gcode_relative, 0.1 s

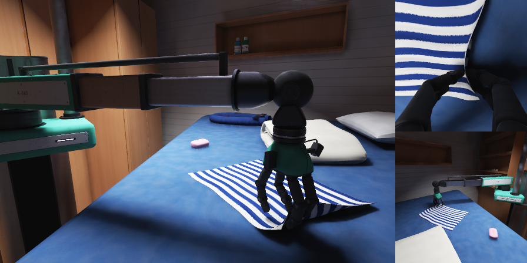R 729 470 30, 0 0 -100, 99 -13 0, 1, tips 18 -1 142, 18 16 143, -18 33 147, -18 -33 147. Camera 1011 84 298, -82 53 -21, 54 84 -2

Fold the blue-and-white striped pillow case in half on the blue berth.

G91 G1 X-7.5 Y0.4 Z1.8 A-0.7 B-3.7 C0.0 S0.5
